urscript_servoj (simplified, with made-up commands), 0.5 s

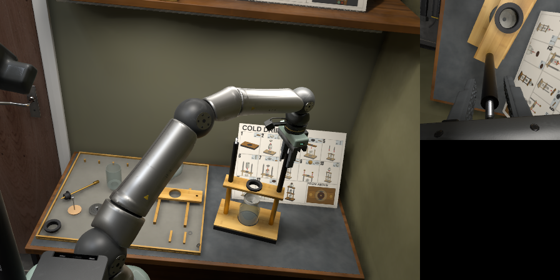R joints 33 49 -31 57 24 79 -169, 488 -483 1107, 0 0 -100, 94 35 0, 34. Torso joints 586. Base. Camera -553 -210 1910, 81 -2 -59, 4 -100 8
servoj([0.5676, 0.8525, -0.5470, 0.9999, 0.4119, 1.3789, -2.9538])
rq_move(175)
set_torso([0.586])
set_base([0.000, 0.000, 0.0000])

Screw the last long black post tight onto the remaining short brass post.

rq_move(254)
